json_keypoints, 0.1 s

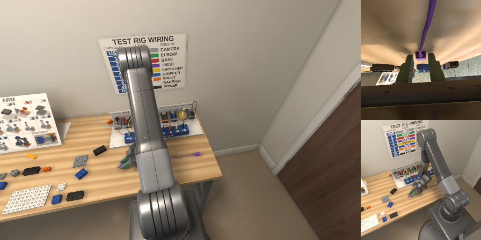R 395 185 18, -3 79 -61, -100 -4 0, 25. Base. Head -12 44. Camera -88 -17 755, 70 -15 -70, -21 -98 0
{"arm": {"points": [398.5, 89.9, 91.3, 417.6, 185.5, 17.7, 372.6, 183.8, 17.7]}, "base": [0.0, 0.0, 0.000], "head": [-0.209, 0.769]}

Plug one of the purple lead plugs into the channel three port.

{"arm": {"points": [399.2, 89.6, 90.9, 405.0, 184.7, 17.3, 384.9, 183.8, 17.3]}, "base": [-0.1, 0.0, 0.000], "head": [-0.207, 0.767]}
